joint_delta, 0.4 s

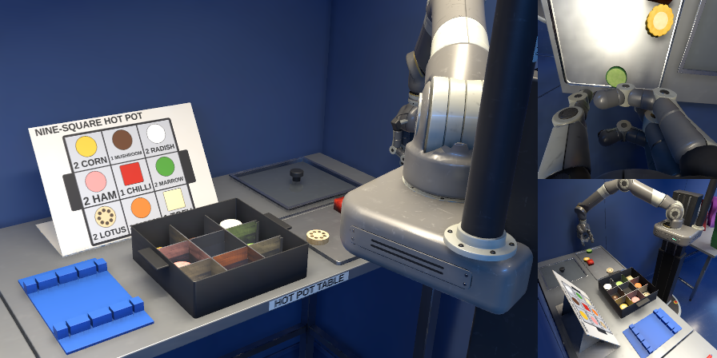R joints 60 62 6 66 -22 60 -61, 439 -587 108, 1 0 -100, 99 -17 1, 64, tips 0 -74 183, 30 -26 124, 0 14 189, -30 -26 125. Torso joints 925. Base. Camera -329 878 725, 61 -70 -38, -75 -67 3

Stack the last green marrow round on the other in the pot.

R495528499506509460519495t500505502i500500500m500500500r500500500
